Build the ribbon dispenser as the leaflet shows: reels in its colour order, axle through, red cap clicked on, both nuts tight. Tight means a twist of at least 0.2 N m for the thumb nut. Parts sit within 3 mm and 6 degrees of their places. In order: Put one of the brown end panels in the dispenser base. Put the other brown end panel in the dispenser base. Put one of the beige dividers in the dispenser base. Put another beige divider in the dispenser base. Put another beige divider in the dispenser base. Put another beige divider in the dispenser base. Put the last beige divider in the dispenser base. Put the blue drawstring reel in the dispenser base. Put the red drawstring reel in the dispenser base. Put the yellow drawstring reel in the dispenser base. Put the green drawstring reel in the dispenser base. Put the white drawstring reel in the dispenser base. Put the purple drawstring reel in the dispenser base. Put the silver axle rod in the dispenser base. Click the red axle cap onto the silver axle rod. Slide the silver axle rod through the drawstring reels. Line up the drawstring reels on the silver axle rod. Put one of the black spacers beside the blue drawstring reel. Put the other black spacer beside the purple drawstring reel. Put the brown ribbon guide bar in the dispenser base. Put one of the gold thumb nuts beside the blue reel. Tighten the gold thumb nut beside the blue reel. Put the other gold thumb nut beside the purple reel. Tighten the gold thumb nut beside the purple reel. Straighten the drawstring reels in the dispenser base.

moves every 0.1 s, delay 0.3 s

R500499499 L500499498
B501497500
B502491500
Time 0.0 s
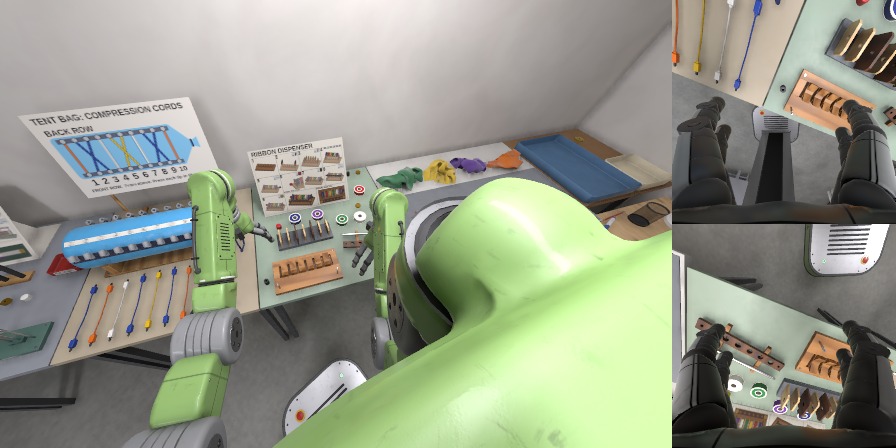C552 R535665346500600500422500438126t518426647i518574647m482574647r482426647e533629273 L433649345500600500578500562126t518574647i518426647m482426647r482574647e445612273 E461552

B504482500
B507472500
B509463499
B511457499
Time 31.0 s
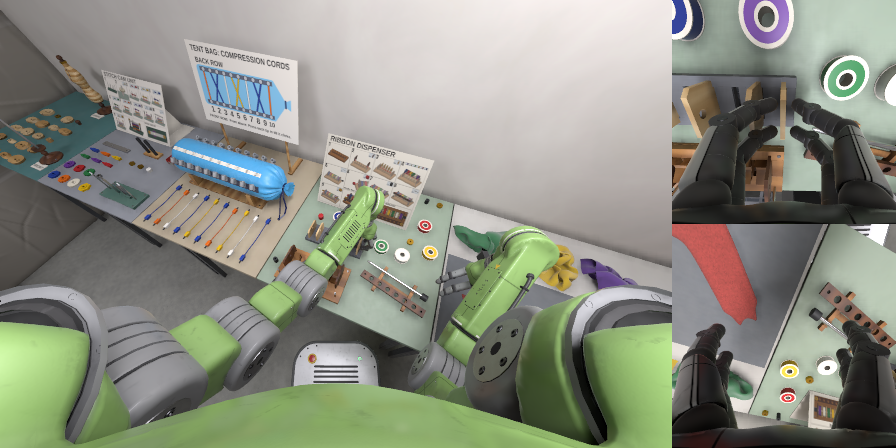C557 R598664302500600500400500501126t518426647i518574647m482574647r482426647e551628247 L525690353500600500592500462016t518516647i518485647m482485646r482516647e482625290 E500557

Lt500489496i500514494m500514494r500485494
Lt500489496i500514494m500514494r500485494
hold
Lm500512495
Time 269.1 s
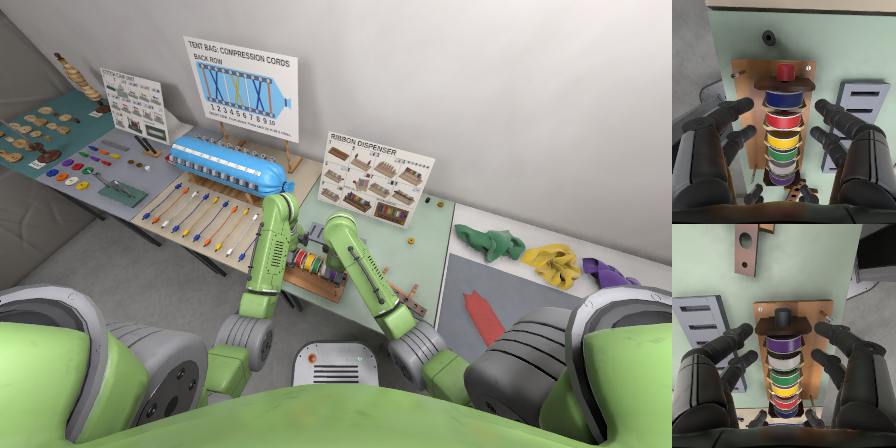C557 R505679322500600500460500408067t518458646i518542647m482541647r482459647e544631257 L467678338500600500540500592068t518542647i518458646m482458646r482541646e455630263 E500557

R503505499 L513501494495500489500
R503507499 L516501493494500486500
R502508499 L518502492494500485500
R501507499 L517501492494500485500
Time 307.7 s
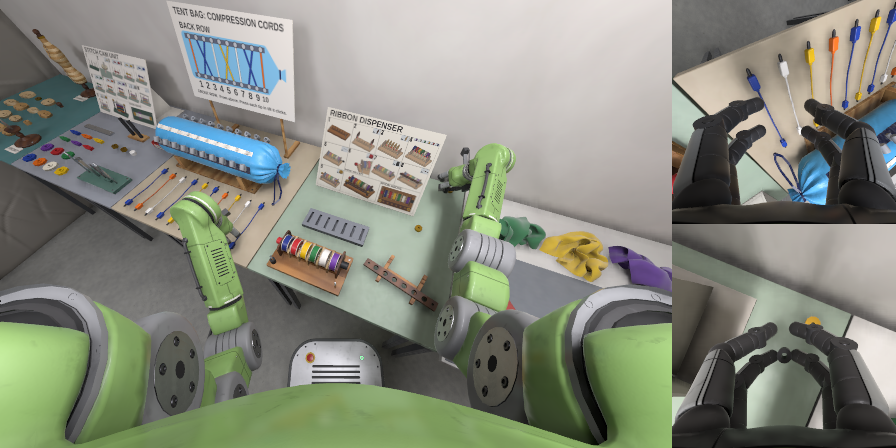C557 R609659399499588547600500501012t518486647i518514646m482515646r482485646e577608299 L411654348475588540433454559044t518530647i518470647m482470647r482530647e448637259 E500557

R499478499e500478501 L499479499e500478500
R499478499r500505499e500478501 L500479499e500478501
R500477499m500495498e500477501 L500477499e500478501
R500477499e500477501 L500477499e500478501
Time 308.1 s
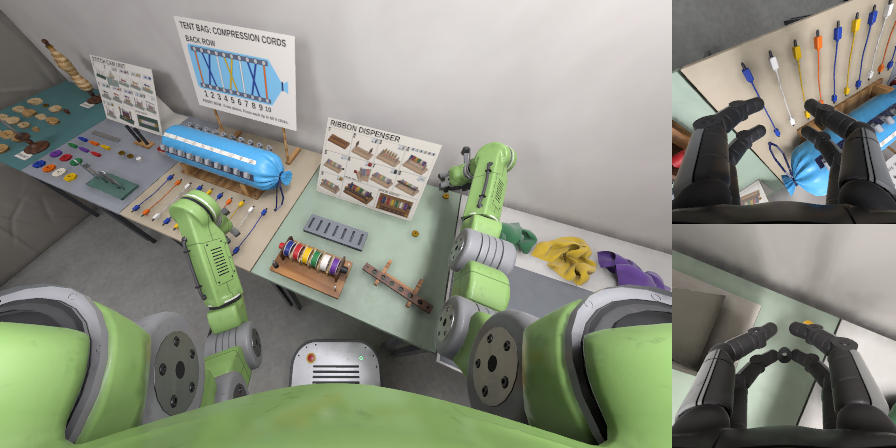C557 R609659399499588547600500501012t518486647i518514646m482515647r482486647e577607299 L411653348475588540433454559044t518530647i518470647m482470647r482530647e448636259 E500557

R500478499e500478501 L499479499e500479500
R499483499e500480501 L499484499e500480499
R499490498e500486501 L499491499e501487498
hold
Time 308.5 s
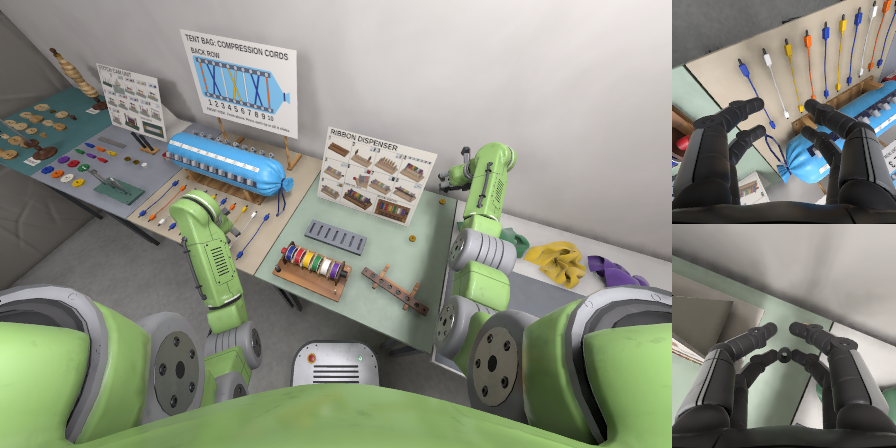C557 R609659399499588547600500501012t518486647i518514646m482515647r482486647e577606300 L411653348475588540433454559044t518530647i518470647m482470647r482530647e448636259 E500557

hold
hold
Rm500495499 L500498499
Rr500505498
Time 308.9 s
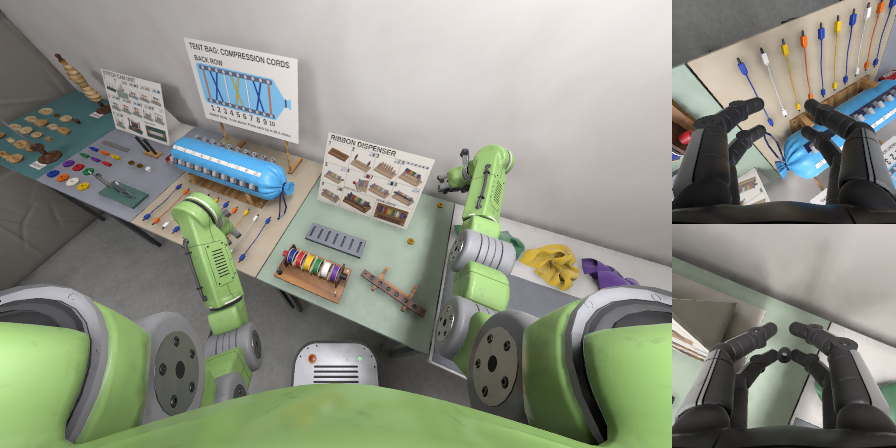C557 R609660399499588547600500501012t518486647i518514646m482515647r482485647e577607299 L411655348475588540433454559044t518530647i518470647m482470647r482530647e448636259 E500557

R497499495500498500500m500494499
R492501488500494500500
R487503480500489500500m500494498
R482504474500485500500
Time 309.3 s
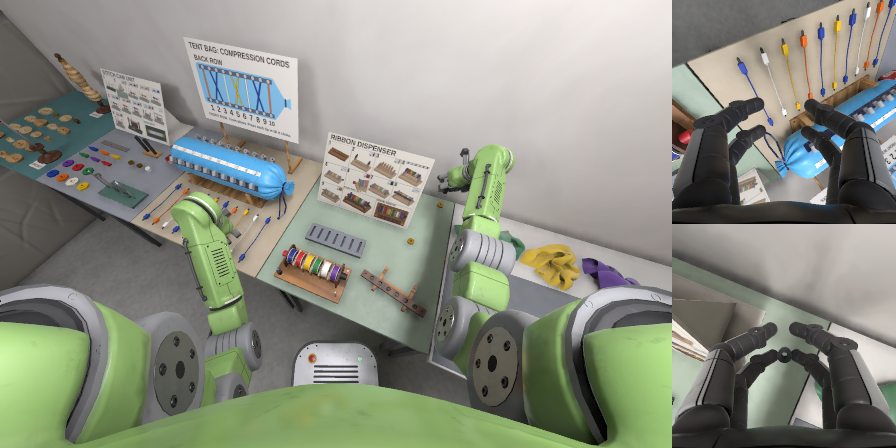C557 R609660399499588547600500502012t518486647i518514646m482515647r482486647e577607299 L411655348475588540433454559044t518530647i518470647m482470647r482530647e448636259 E500557

R480505470500482500500
R479506468500481501500r500505498
R479506467500481501500
R479505468500481501500m500494497
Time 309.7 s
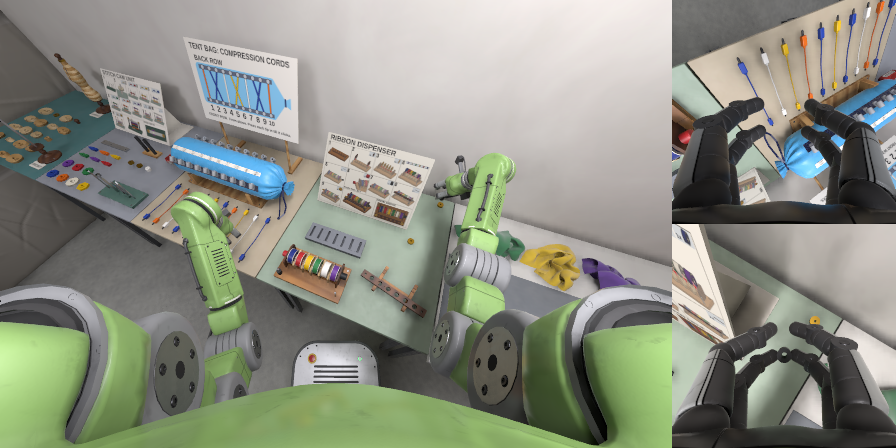C557 R602662388489588546597500523012t518486647i518514646m482514647r482485647e574613290 L411655348475588540433454559044t518530647i518470647m482470647r482530647e448636259 E500557

R478505469499481500500
R477505469499481500500
R477505470500481501500m500495498
R476505471500481501500r500506497
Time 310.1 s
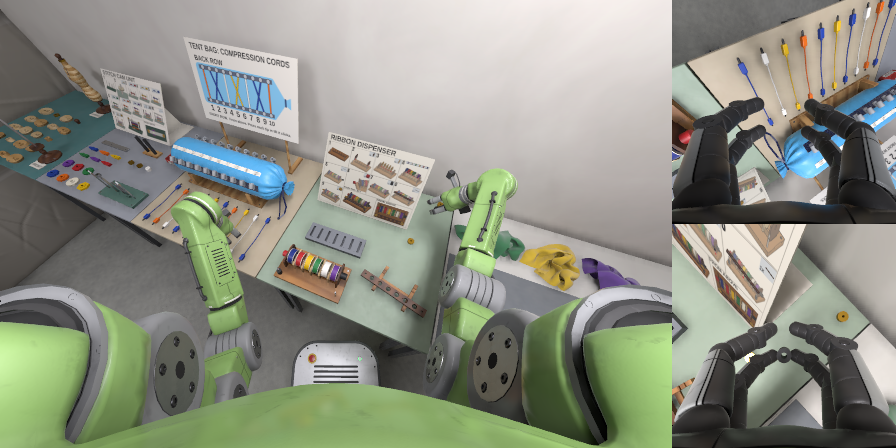C557 R593664376479588542589500546012t518486647i518514646m482514647r482485647e571616283 L411655348475588540433454559044t518530647i518470647m482470647r482530647e448636259 E500557

R475505472499481501500
R475505473499481501500
R474505473499481501500r500506498
R473505474499481500500
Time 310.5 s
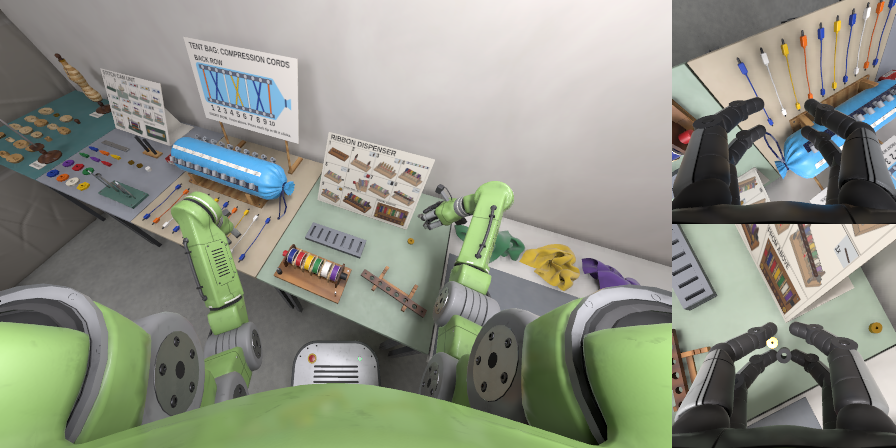C557 R583667364468588535573499568012t518486647i518514646m482514646r482485646e567619275 L411655348475588540433454559044t518530647i518470647m482470647r482530647e448636259 E500557

R474505474500480500500e492505489
R475506473500480501500
R475506473499481501500r500506499
R475506474499481500500m500495499
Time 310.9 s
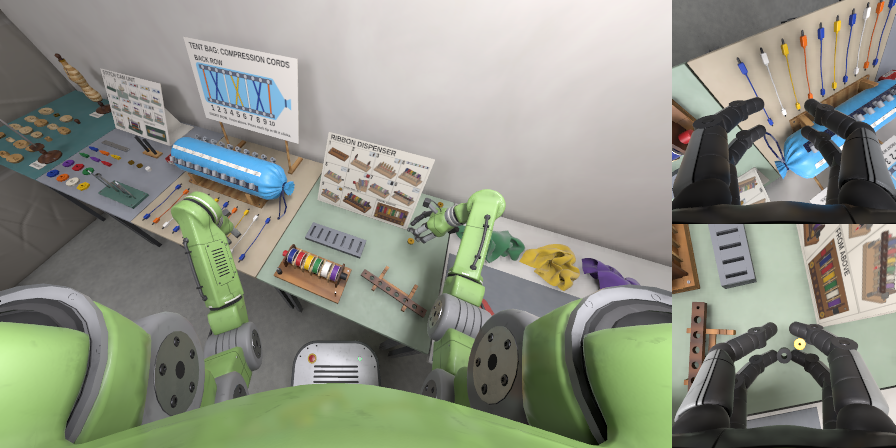C557 R570669351459588523548499587012t518486647i518514646m482514646r482485646e562621268 L411654349475588540433454559044t518530647i518470647m482470647r482530647e448636259 E500557

R474505473499481500500
R473504473499481501500r500507498
R473504473499481501500
R473504474500481501500m500494498
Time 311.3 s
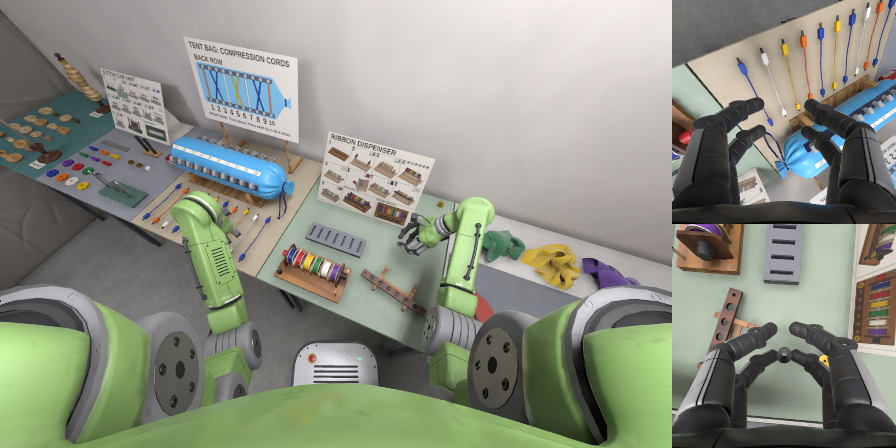C557 R559671340455588511522500597012t518486647i518514646m482515647r482486647e558622262 L411654349475588540433454559044t518530647i518470647m482470647r482530647e448636259 E500557

R474505474500481501500r500506498
R474504475500481501500
R473503476499481500500
R472502476499481500500
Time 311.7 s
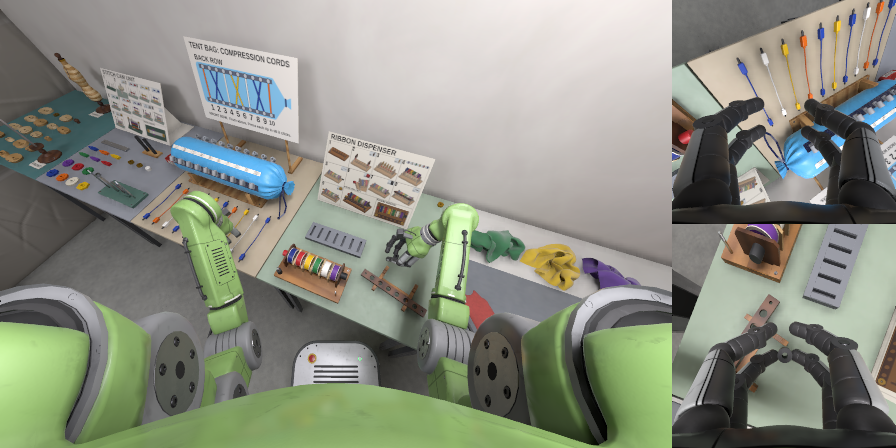C557 R548673329453588498495499600012t518486647i518514646m482515647r482486647e554622256 L411654349475588540433454559044t518530647i518470647m482470647r482530647e448636260 E500557

R472502477500481501500m500493497e496502492 Le500499500
R472503477500481501500r500505498
R473503478499482500500
R473503479499482500500
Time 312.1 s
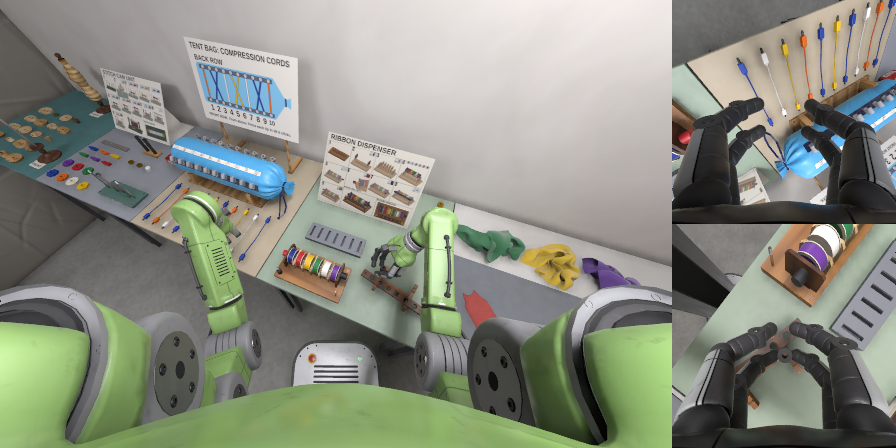C557 R537674319455588486470500595012t518486647i518514646m482515647r482486647e553621253 L411654349475588540433454559044t518530647i518470647m482470647r482530647e448636260 E500557

R473503480500481501500
R474503482500481501500
R476502485500482501500r500506498
R478501489500482501500
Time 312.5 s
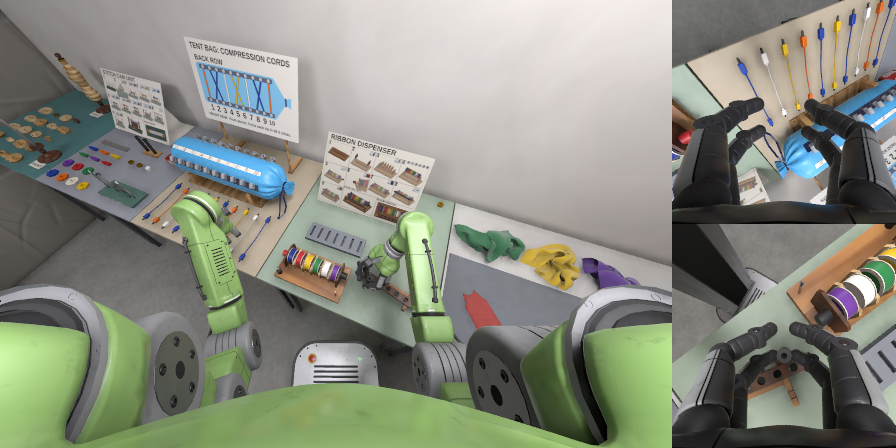C557 R524676309462588473442500581012t518486647i518514646m482514646r482485647e551622249 L411654349475588540433454559044t518530647i518470647m482470647r482530647e448636260 E500557

R480501492500482500500m500494498
R479501493500481500500
R479502493500481501500
R479502492500482501500e492494513
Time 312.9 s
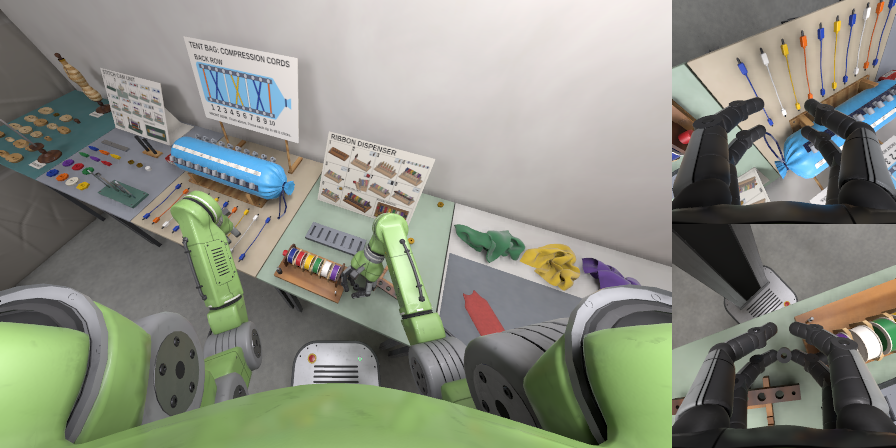C557 R515677305469588465424500565012t518486647i518514646m482514646r482485647e551621251 L411654349475588540433454559044t518530647i518470647m482470647r482530647e448636260 E500557

R480502494500482500500
R482503497500483500500
R485504499500485501500e489496514 Le500502500
R490502501500489501500
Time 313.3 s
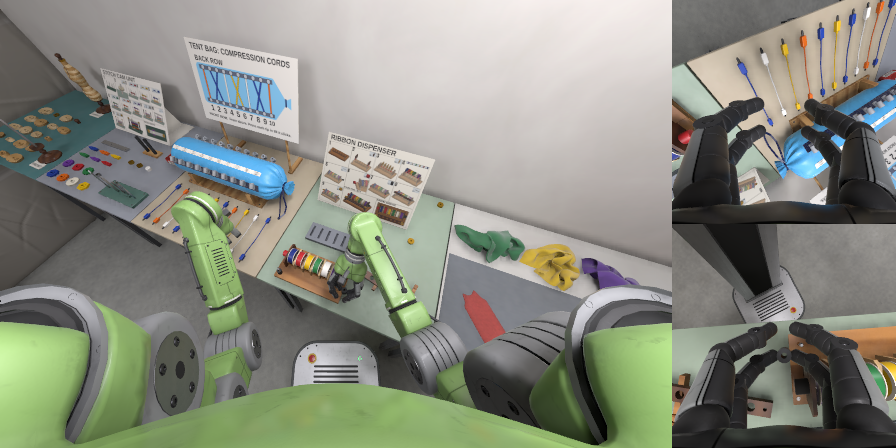C557 R507679301481588457409500541012t518486647i518514646m482514646r482485647e548621256 L411655349475588540433454559044t518530647i518470647m482470647r482530647e448636259 E500557

R495501501500494500500m500494499
R498500500r500507498
hold
R501500499501500501500
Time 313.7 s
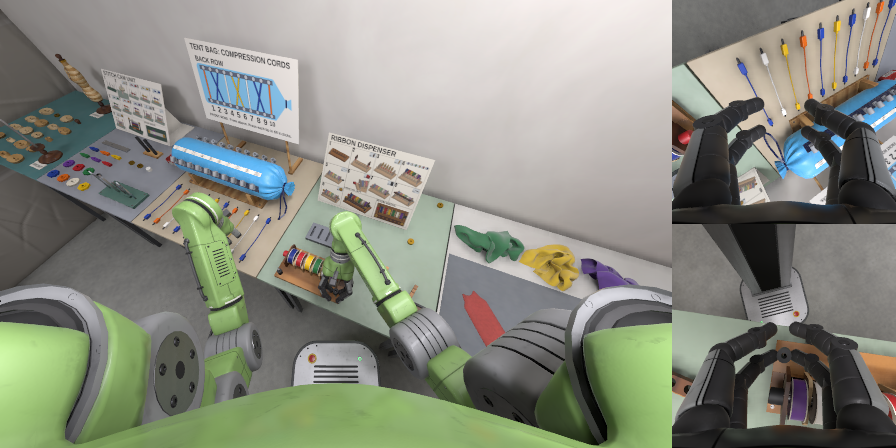C557 R501681302490588453402500522012t518486647i518514646m482514647r482485647e543619262 L411655349475588540433454559044t518530647i518470647m482470647r482530647e449636259 E500557

R501500499
Rm500493497
hold
R502500500
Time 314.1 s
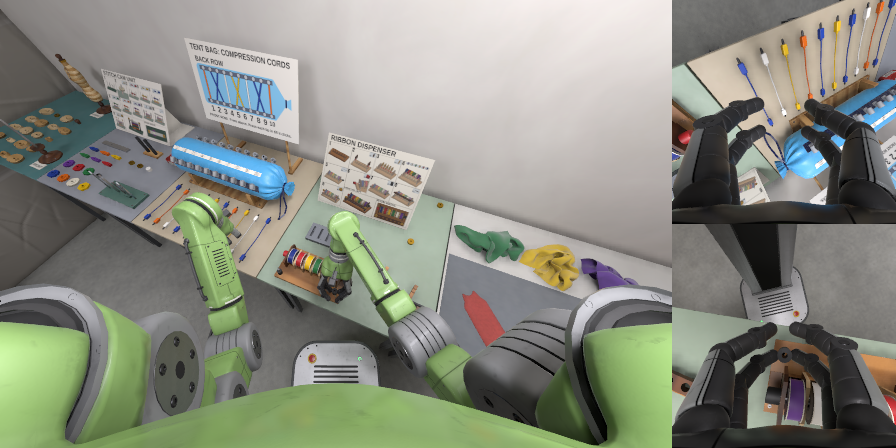C557 R501681302490588454402499521012t518486647i518514646m482515647r482486647e543620262 L411655349475588540433454559044t518530647i518470647m482470647r482530647e448636259 E500557

R503500500r500506497
R503501500
hold
R501501499
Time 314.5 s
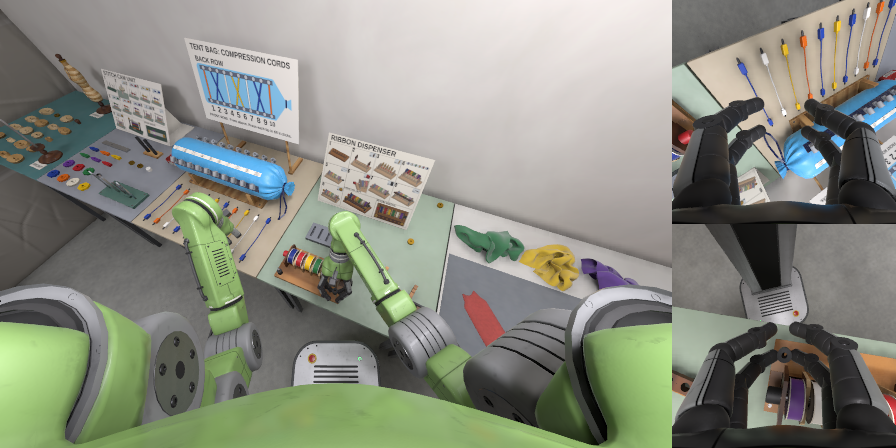C557 R501681302489588454402499521012t518486647i518514646m482514647r482486647e543620262 L411655349475588540433454559044t518530647i518470647m482470647r482530647e449636259 E500557

R501501499
hold
hold
hold
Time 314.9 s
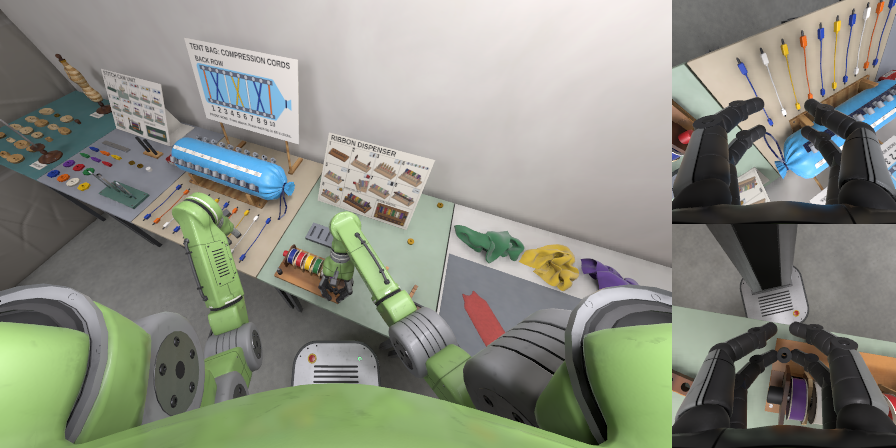C557 R502681302489588454402499521012t518486647i518514646m482514647r482485646e543620262 L411655349475588540433454559044t518530647i518470647m482470647r482530647e449636259 E500557

hold
R501500500r500507498
hold
Rm500494497
R501500499
Rr500507498
hold
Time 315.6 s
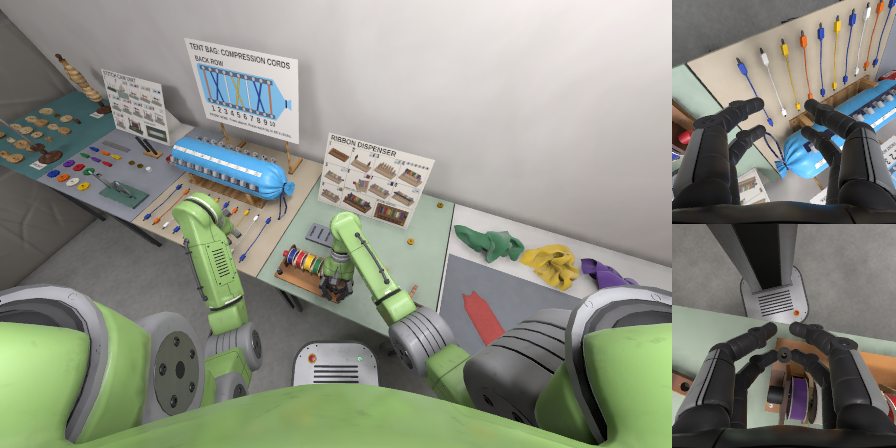C557 R502682302489588454402499521012t518486647i518514646m482514647r482485646e543620262 L411655349475588540433454559044t518530647i518470647m482470647r482530647e449636259 E500557

Rm500494498
R500500499
hold
R500501499
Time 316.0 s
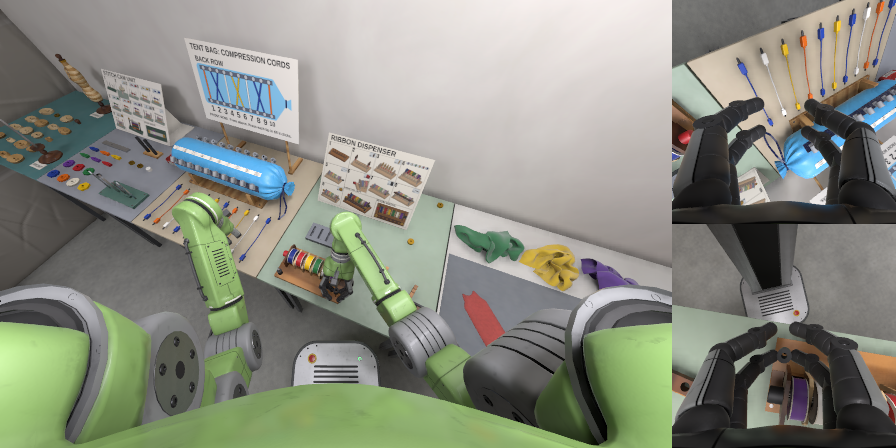C557 R502682302489588454402499521012t518486647i518514646m482514646r482486647e543620262 L411655349475588540433454559044t518530647i518470647m482470647r482530647e449636259 E500557

hold
R500501499
R501502499
R501503499
R501503499m500494499
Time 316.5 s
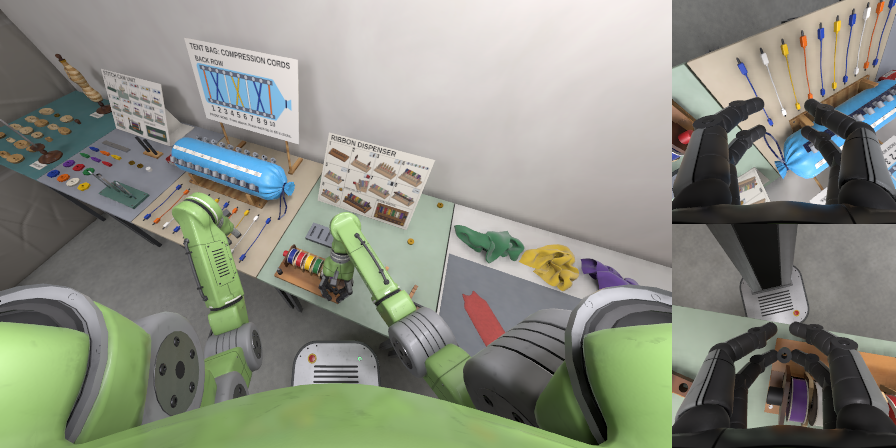C557 R502682302489588454402499521012t518486647i518514646m482514646r482486647e543620262 L411655349475588540433454559044t518530647i518470647m482470647r482530647e449636259 E500557

R500502499
R500501499
Rm500493498
R501500499
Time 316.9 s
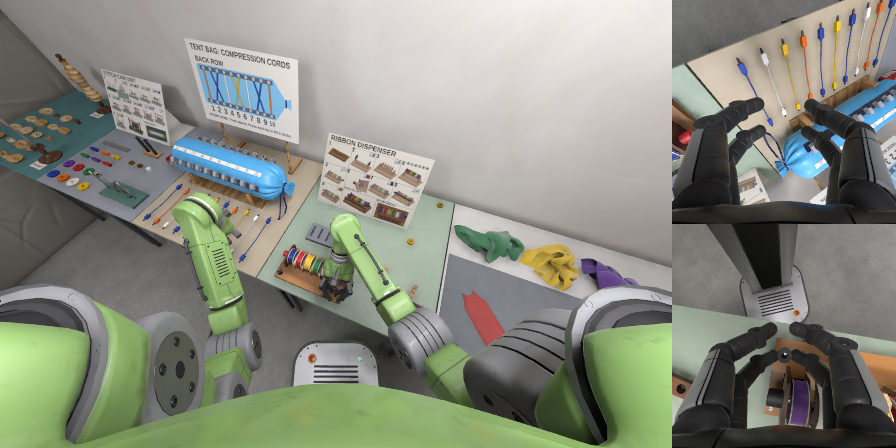C557 R502684302490588454402500521012t518486647i518514646m482515647r482486647e543621262 L411655349475588540433454559044t518530647i518470647m482470647r482530647e449636259 E500557

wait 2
R501502499
R500504499
R500506499m500493497r500506498
R501507499
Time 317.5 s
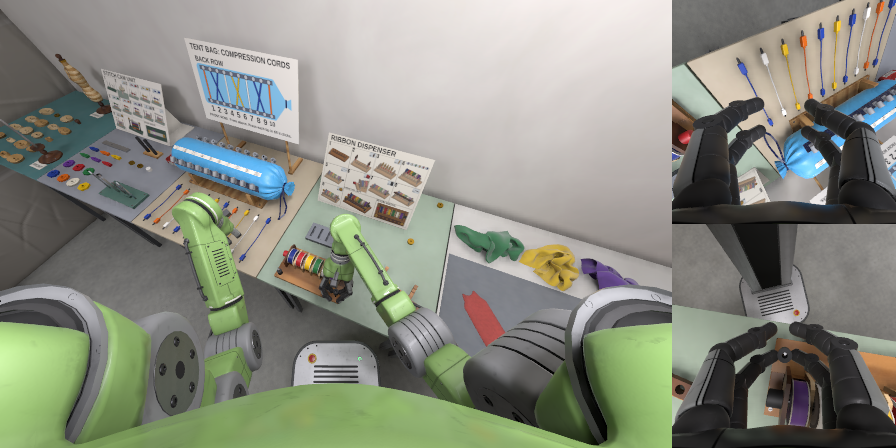C557 R502684302489588454402499521012t518486647i518514646m482515647r482486647e543622262 L411655349475588540433454559044t518530647i518470647m482470647r482530647e449636259 E500557

R500508499
R500508499
R501508499
R501508499
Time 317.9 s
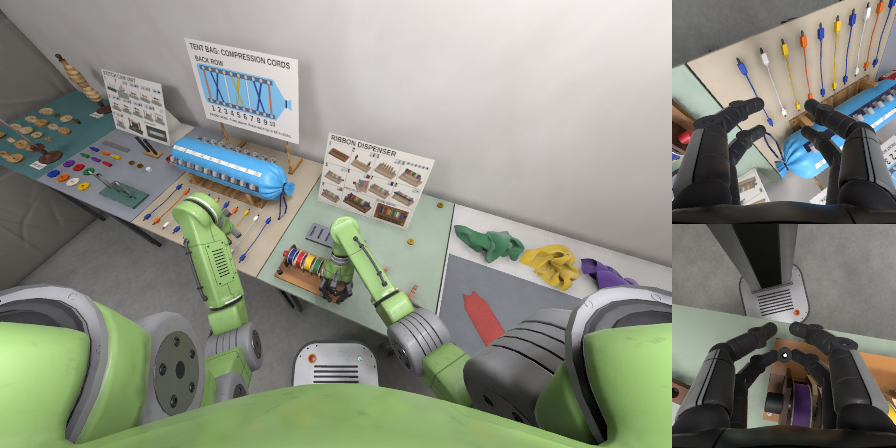C557 R502688302489588454402500521012t518486647i518514646m482514647r482486647e543623263 L411655349475588540433454559044t518530647i518470647m482470647r482530647e449636259 E500557

R500507499
R500506499
R500505499
R500504499m500493497
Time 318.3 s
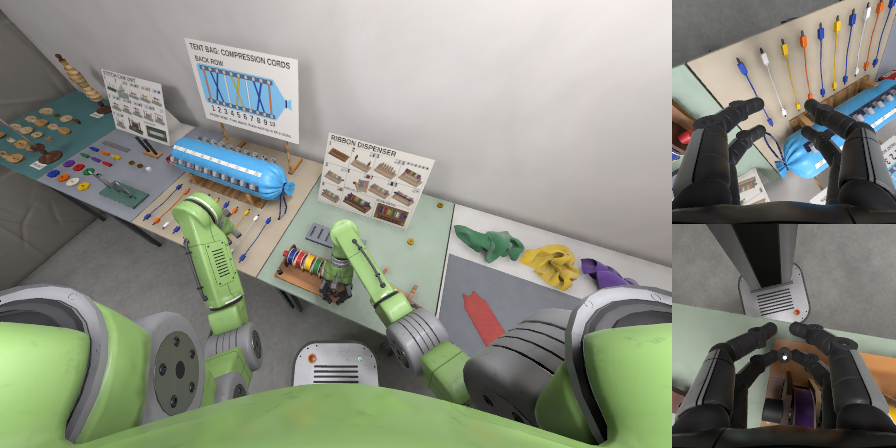C557 R502691302490588454402500521012t518486647i518514646m482514647r482486647e543625263 L411655349475588540433454559044t518530647i518470647m482470647r482530647e449636259 E500557

R500502499r500506498
R501501499t500497500i500503500m500496498r500503498
Rt500492500i500509500m500503498r500496499
Rt500490500i500511500m500507499r500492499
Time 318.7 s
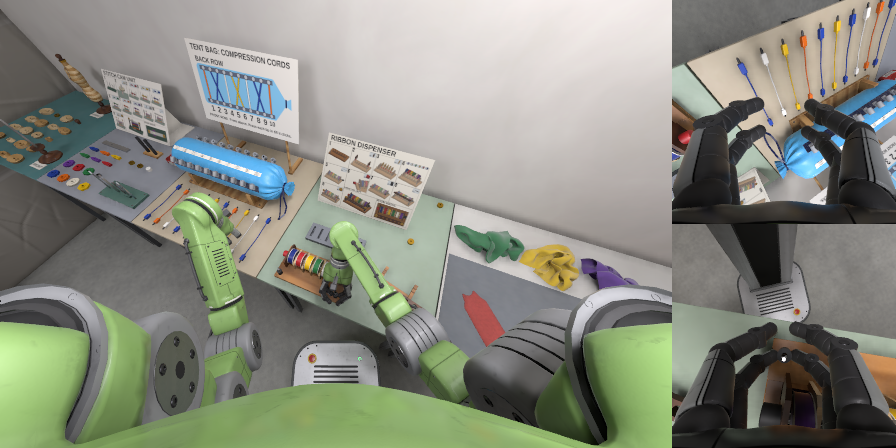C557 R501693302490588454402499521012t518486647i518514646m482514646r482486647e543626263 L411655349475588540433454559044t518530647i518470647m482470647r482530647e449636259 E500557

R500500499m500508499r500491499
Rm500508501r500492500
Rr500495501
Rm500503501r500498501
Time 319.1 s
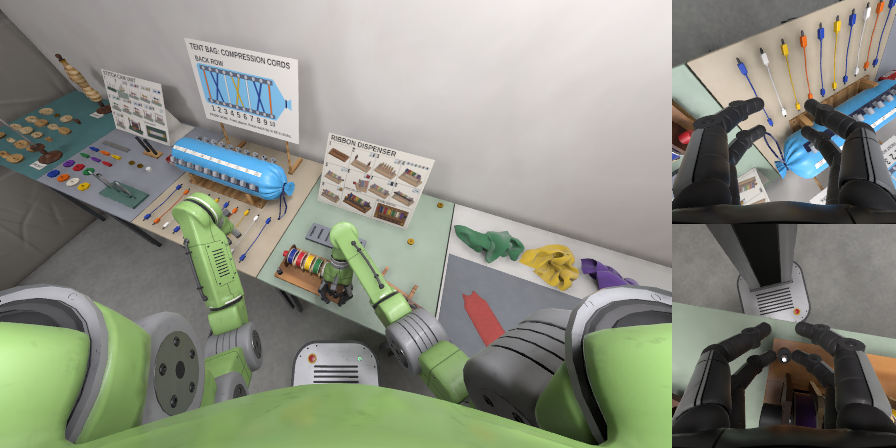C557 R501693302489588454402499521031t518476647i518523646m482519645r482479646e543626263 L411655349475588540433454559044t518530647i518470647m482470647r482530647e449636259 E500557

Rm500502501
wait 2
R501494499
R501487498
R500480497
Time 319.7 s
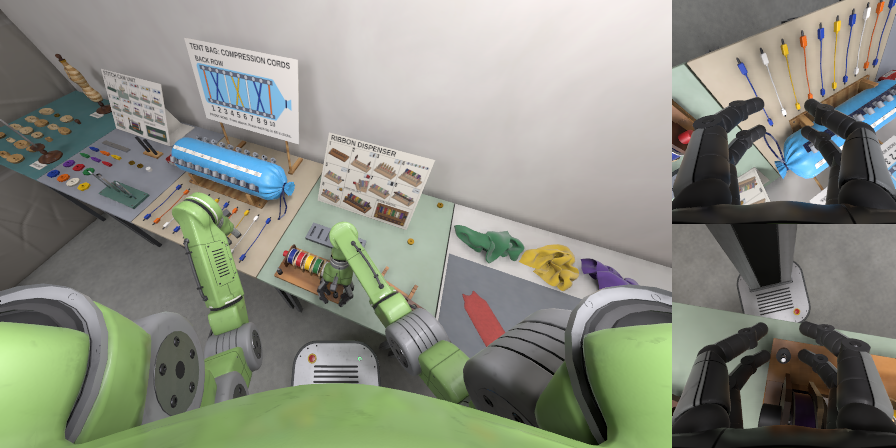C557 R501693302489588454402499521034t518475647i518525646m482525646r482475646e543626263 L411655349475588540433454559044t518530647i518470647m482470647r482530647e449636259 E500557

R500476497
R503477497500503499500
R507482497501507498500t500499500i500501500m500501500r500499500
R512488497502511497500
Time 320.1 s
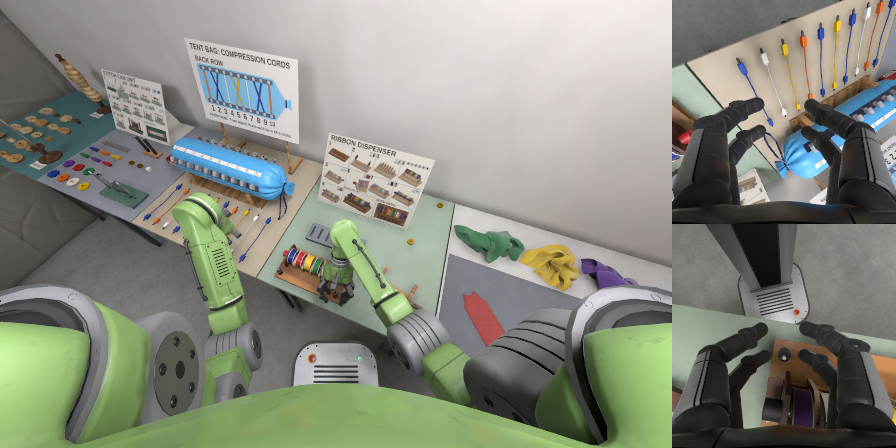C557 R501687302489588455402499521034t518475647i518525646m482525646r482475646e543622262 L411655349475588540433454559044t518530647i518470647m482470647r482530647e449636259 E500557

R516493497502515497500t500499500
R517496496503517496500t500499500m500501500r500499500
R518497495503518496500t500499500i500501500m500501500r500499500
R518497495503518496500
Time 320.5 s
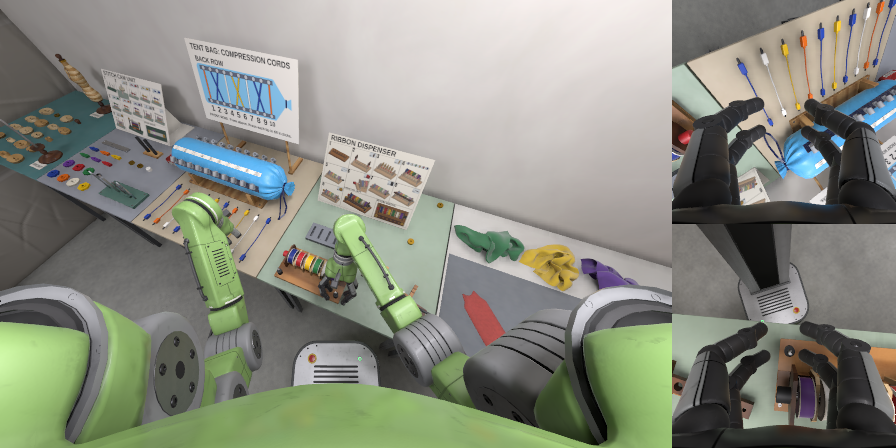C557 R505680301487590458406502534035t518474647i518526646m482526646r482474646e547619256 L411655349475588540433454559044t518530647i518470647m482470647r482530647e449636259 E500557

R518496496504518496500t500499500i500501500m500501500r500499500
R517497496504518496500i500501500m500501500r500499500
R517498496503518496500t500499500i500501500m500502500r500498500
R517498496503517496500t500499500i500501500m500501500r500499500
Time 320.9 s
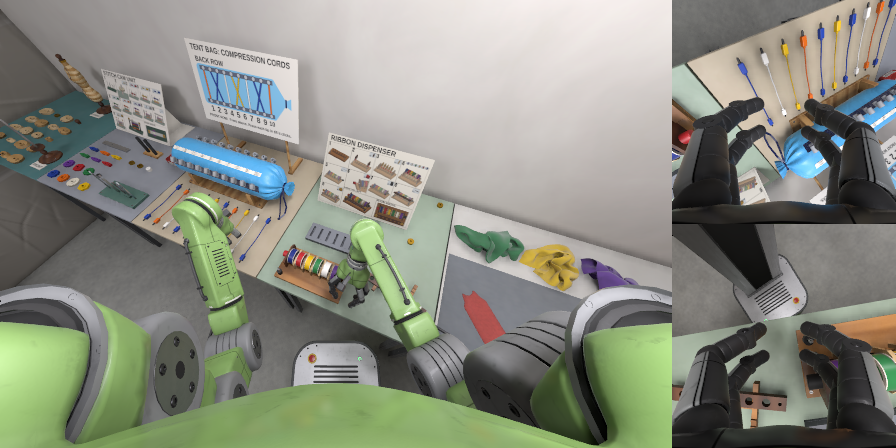C557 R512679300481593467419504558037t518473647i518527646m482527647r482474646e551619247 L411655349475588540433454559044t518530647i518470647m482470647r482530647e448636259 E500557

R518498497504517496500t500499500i500501500m500501500r500499500e505502480
R517499499504518495500i500501500e504508481 Le500501501
R516501500504518495500t500499500i500501500m500501500r500499500e503512484 Le500499500
R517503501504517495500i500501500
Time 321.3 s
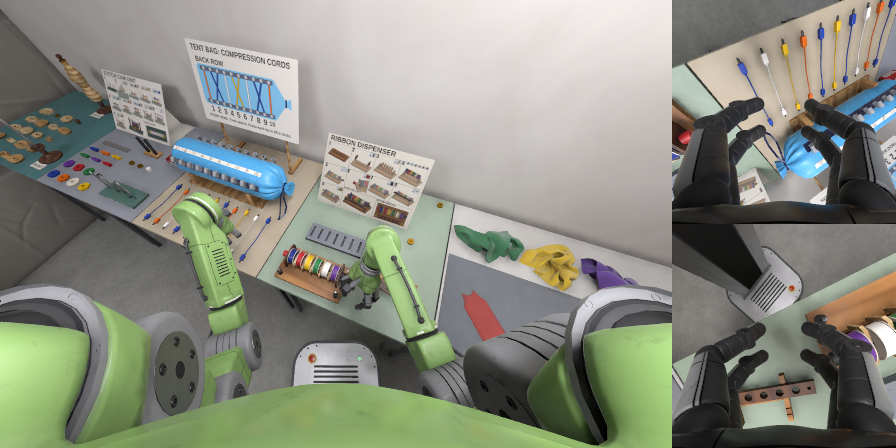C557 R518678299479595476435505576039t518472647i518527647m482528647r482472646e553618240 L411655349475588540433454559044t518530647i518470647m482470647r482530647e448636259 E500557

R517504500504517495500t500499500i500501500m500501500r500499500
R516502501504517495500i500501500r500499500
R516502502504518495500t500499500i500501500m500501500r500499500
R516502502504518495500i500501500
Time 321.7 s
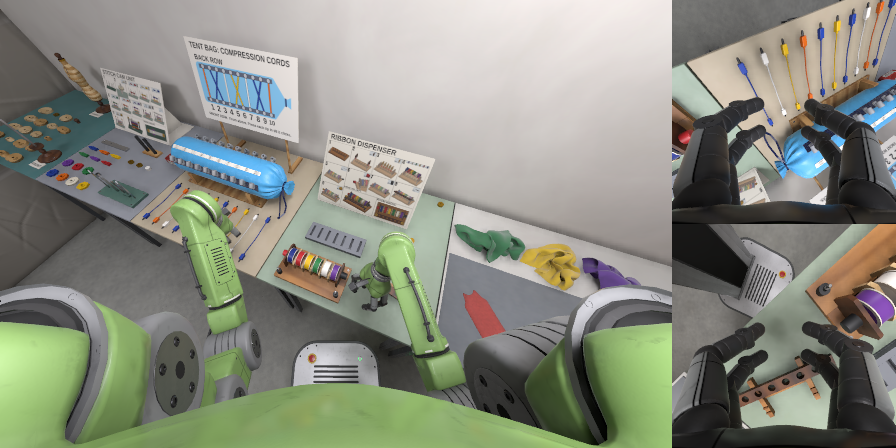C557 R526677300481597487457504590041t518471647i518528647m482528647r482472646e554620232 L411654349475588540433454559044t518530647i518470647m482470647r482530647e448635260 E500557

R517502502504517495500t500499500i500501500m500501500r500499500
R517502502505517496500i500501500m500501500
R517502502505518495500t500499500i500501500m500501500r500499500
R516502502504518495500i500501500m500501500r500499500
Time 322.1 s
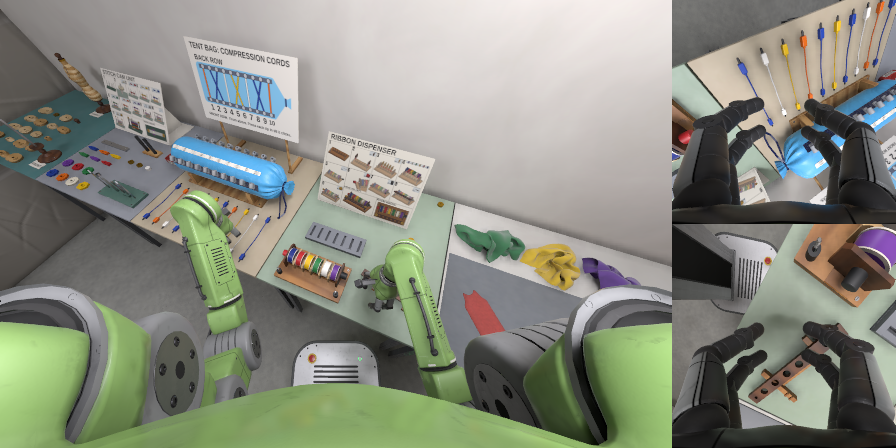C557 R534678301487599498486500599043t518470647i518529647m482529647r482471646e555620226 L411654349475588540433454559044t518530647i518470647m482470647r482530647e448635260 E500557

R515503501504518495500t500499500i500501500m500501500r500499500
R514505502504518496500m500501500r500499500
R513507504503518496500t500499500i500501500m500501500r500499500
R513510505502518497500
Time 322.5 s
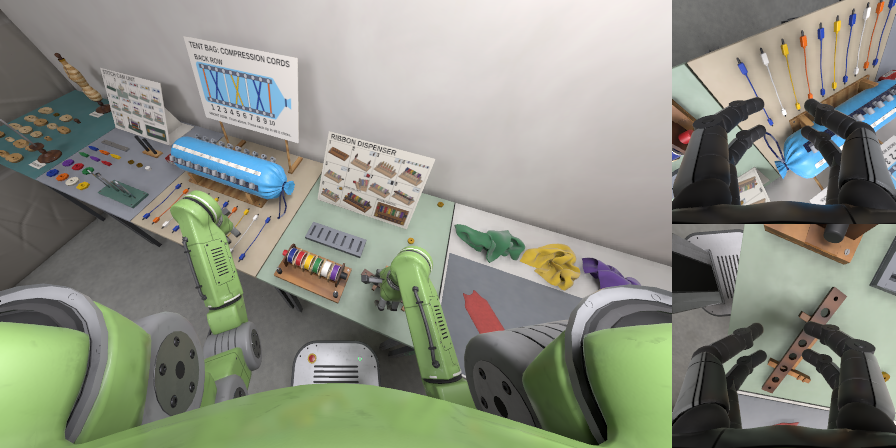C557 R541679303494600507513494599045t518470647i518530647m482530647r482470647e554620221 L411654349475588540433454559044t518530647i518470647m482470647r482530647e448635260 E500557

R512512505501518497500t500499500i500501500m500501500r500499500
R511512505501518497500
R510510505501517498500
R508508504501513498500
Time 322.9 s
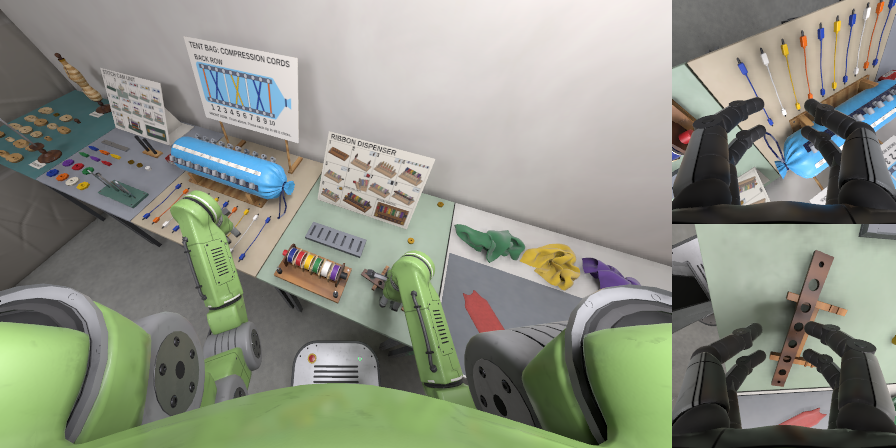C557 R547683304502599511539490592046t518469647i518531647m482531647r482469646e554621221 L411654349475588540433454559044t518530647i518470647m482470647r482530647e448635260 E500557

R506506503501509498500
R503503501501504499500
hold
hold
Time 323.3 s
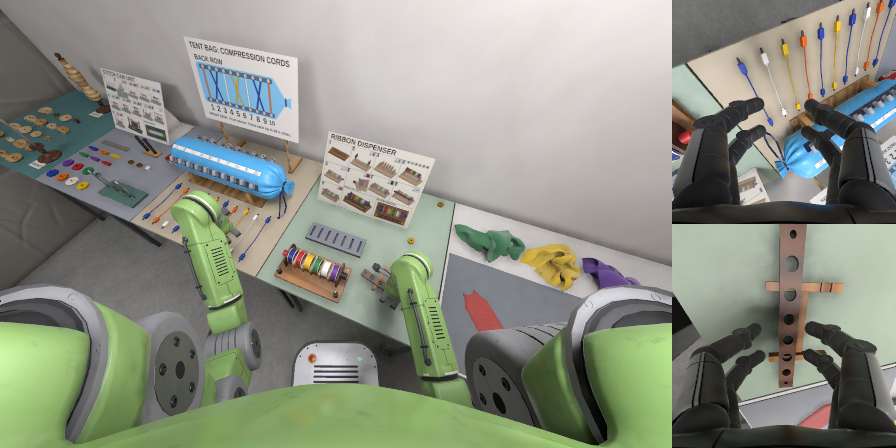C557 R551688307507599511558487581047t518468647i518532647m482532647r482469646e553622224 L411654349475588540433454559044t518530647i518470647m482470647r482530647e448635259 E500557

hold
hold
R500503500
R500507501499500501500t500501500i500499500m500499500r500501500
R501510501t500505499i500494499m500494499r500506499e498509505 Le500499500
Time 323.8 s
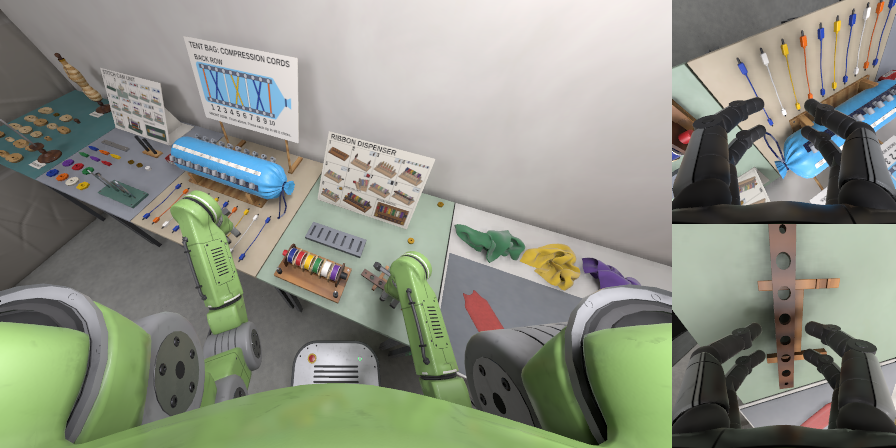C557 R551688307508599511559486579047t518468647i518532647m482532647r482468646e553622223 L411654349475588540433454559044t518530647i518470647m482470647r482530647e448635260 E500557

R501512502499500501500t500502500i500498500m500498500r500502500
R501512501499500501500t500504499i500494499m500494499r500506499
R501511501499500501500t500499500i500501500m500501500r500499500
R501509501t500503499i500495499m500495499r500505499
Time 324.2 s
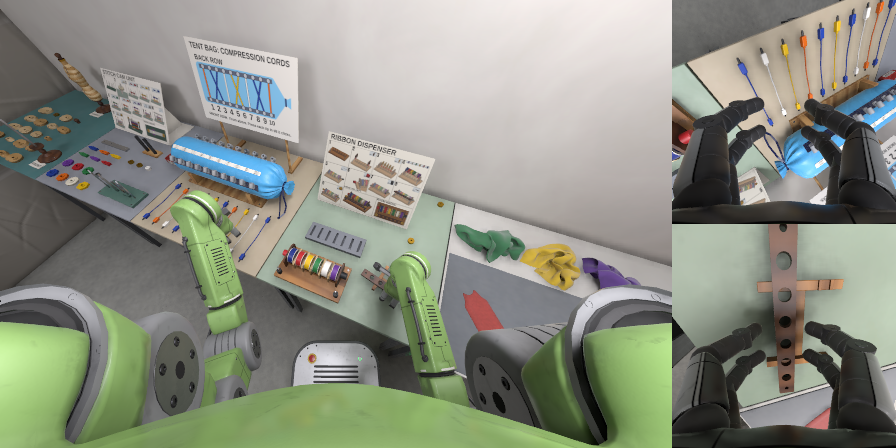C557 R552691307507599510560488579042t518471646i518529646m482529646r482471646e553624225 L411654349475588540433454559044t518530647i518470647m482470647r482530647e448634259 E500557

R501508500t500499501i500501501m500501501r500499501
R501506500t500500501
hold
R500501499m500501500
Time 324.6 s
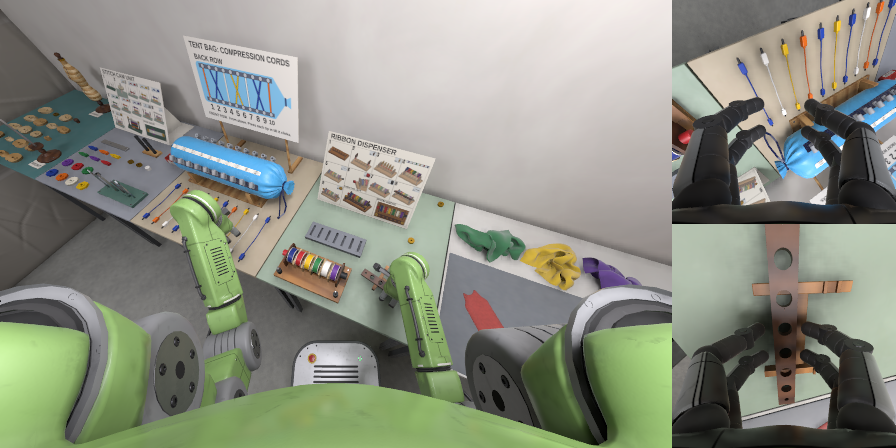C557 R552696308506599508560490580038t518472646i518526646m482526646r482474646e552626226 L411654349475588540433454559044t518530647i518470647m482470647r482530647e448634259 E500557

R500500499
hold
hold
Rt500502500i500498500m500498500r500502500
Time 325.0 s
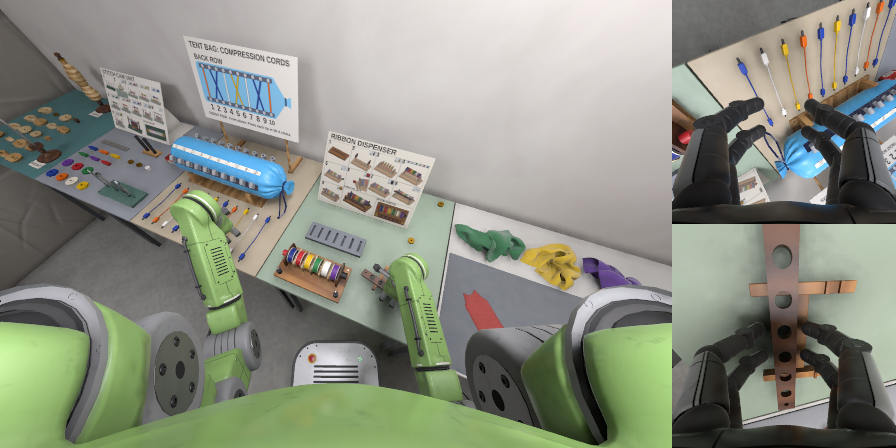C557 R552697308506599508560490580040t518472647i518528647m482528647r482472647e552626227 L411654349475588540433454559044t518530647i518470647m482470647r482530647e448634259 E500557

R501500500t500507498i500491498m500491498r500509498
Rt500503500i500497500m500498500r500502500
Rt500505499i500493499m500494499r500507499
Rt500509498i500488497m500488497r500512497
Rt500503500i500496500m500496500r500504500
